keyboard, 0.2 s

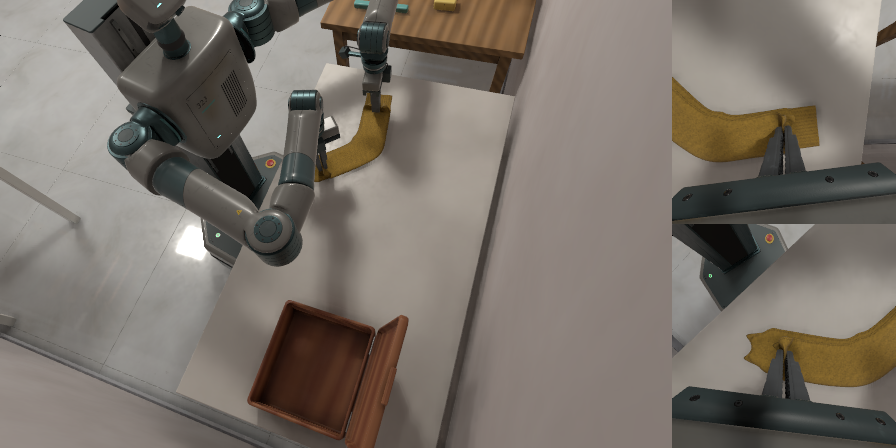R -158 1023 665, 0 100 0, 92 0 38, 5. L 10 1021 864, 0 100 0, 21 0 98, 4. Base. Camera 1042, -10 90 42, 99 11 0

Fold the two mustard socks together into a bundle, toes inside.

R> a2 f1 w5 L> a3 f2 z2
